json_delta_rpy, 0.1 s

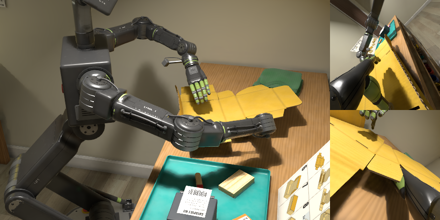R 595 -175 814, 4 20 -98, 22 95 21, 29, tips 55 104 74, 27 143 97, 4 153 102, -18 145 97, -40 124 84. L 444 41 898, 22 -27 -94, 13 96 -24, 96, tips 15 36 107, 21 -130 107, 4 -130 108, -13 -130 105, -30 -124 85. Base. Camera 67 -1422 1732, 14 85 -50, 98 -17 -2

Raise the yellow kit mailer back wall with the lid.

{"left": {"position": {"x": 0.0, "y": 0.1, "z": -4.5}}}
